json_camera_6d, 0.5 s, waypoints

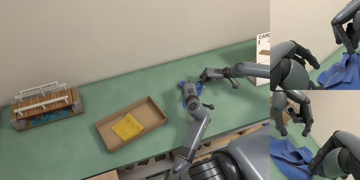R 390 -45 1273, -45 47 76, -87 -44 -24, 0, tips 9 46 123, 23 41 121, 6 46 64, -14 43 56. L 301 -3 1225, 0 3 100, 10 99 -3, 22, tips 17 -20 123, 26 -73 125, 6 -44 75, -13 -40 67. Camera 1027, -7 -63 -77
{"right": {"position": [0.390, -0.045, 1.273], "rotation": [-0.220, 0.769, -0.600, -0.865, -0.438, -0.244], "gripper": 0.000, "thumb": [0.009, 0.046, 0.123], "index": [0.023, 0.041, 0.121], "middle": [0.006, 0.046, 0.064], "ring": [-0.014, 0.043, 0.056]}, "left": {"position": [0.301, -0.003, 1.225], "rotation": [0.995, -0.104, -0.002, 0.104, 0.994, -0.031], "gripper": 0.022, "thumb": [0.017, -0.020, 0.123], "index": [0.026, -0.073, 0.125], "middle": [0.006, -0.044, 0.075], "ring": [-0.013, -0.040, 0.067]}}

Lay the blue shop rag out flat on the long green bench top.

{"right": {"position": [0.390, -0.046, 1.273], "rotation": [-0.220, 0.769, -0.600, -0.865, -0.438, -0.244], "gripper": 0.001, "thumb": [0.019, 0.061, 0.117], "index": [0.022, 0.031, 0.115], "middle": [0.006, 0.045, 0.064], "ring": [-0.013, 0.042, 0.056]}, "left": {"position": [0.307, -0.001, 1.239], "rotation": [0.995, -0.103, -0.002, 0.103, 0.994, -0.031], "gripper": 0.021, "thumb": [0.017, -0.020, 0.123], "index": [0.026, -0.073, 0.125], "middle": [0.006, -0.044, 0.075], "ring": [-0.013, -0.040, 0.067]}}
